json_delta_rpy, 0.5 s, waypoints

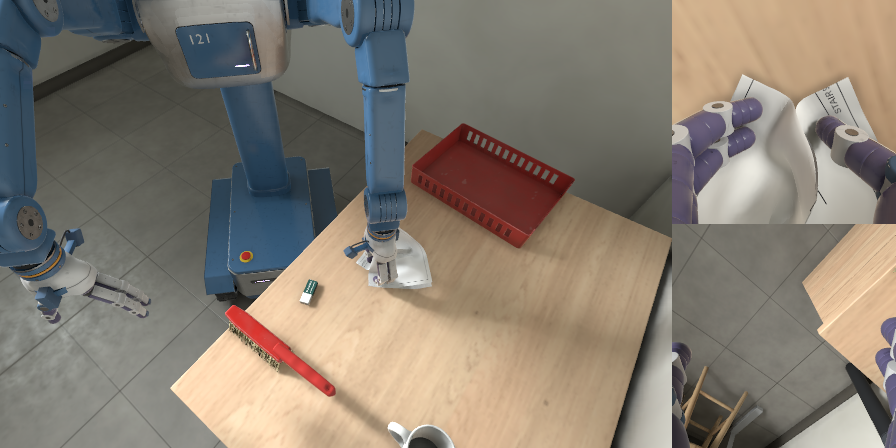R 670 -225 199, 2 0 -100, 0 100 0, 126, tips 0 -75 146, 12 74 147, -12 74 147. L 549 293 17, 1 0 -100, -96 -27 -1, 39, tips 0 31 145, 12 -23 146, -12 -28 146. Camera 997 153 799, -60 6 -80, 13 99 -2

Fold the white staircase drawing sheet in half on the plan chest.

{"right": {"position": {"x": 0.6, "y": 0.1, "z": -0.3}}, "left": {"position": {"x": -1.5, "y": 0.0, "z": 0.1}, "rotation": {"roll": -0.2, "pitch": 0.2, "yaw": -0.1}, "grip": 0.08, "thumb": {"thumb_x": 0.0, "thumb_y": -15.7, "thumb_z": -3.4}, "index": {"index_x": 0.0, "index_y": 10.9, "index_z": -1.9}, "middle": {"middle_x": 0.0, "middle_y": 16.6, "middle_z": -3.2}}}
